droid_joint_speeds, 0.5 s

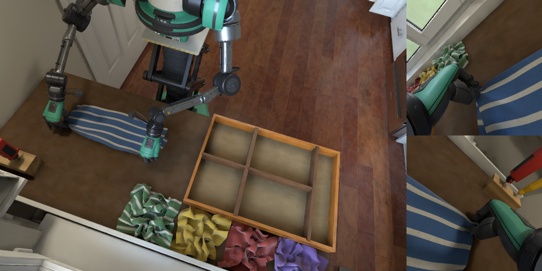R joints 17 48 -23 94 34 -52 24, 525 -335 755, 0 -1 -100, 100 0 0, 0, tips 15 37 124, 21 48 125, 4 46 124, -12 47 122, -28 88 110. L joints 35 22 -48 89 9 -68 48, 544 79 754, -1 0 -100, -100 0 1, 0, tips 15 -37 124, 24 -48 125, 6 -47 124, -10 -42 57, -22 -42 51. Torso joints 266. Base. Camera 901 366 1764, -47 -8 -88, -30 95 7

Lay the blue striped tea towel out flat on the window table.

[0.00, 0.00, 0.00, 0.00, 0.00, 0.00, 0.00, 1.00, 0.000, 0.000, 0.000, 0.000, 0.000, 0.000, 0.000, 0.000, 0.000, 0.000, 0.000, 0.000, 0.000, 0.000, 0.000, 0.00, 0.00, 0.00, 0.00, 0.00, 0.00, 0.00, 0.67, -0.005, 0.069, 0.019, 0.004, -0.057, 0.006, 0.002, -0.055, 0.010, 0.000, 0.003, 0.015, 0.000, 0.005, 0.014, 0.000, 0.000, 0.000, 0.000]
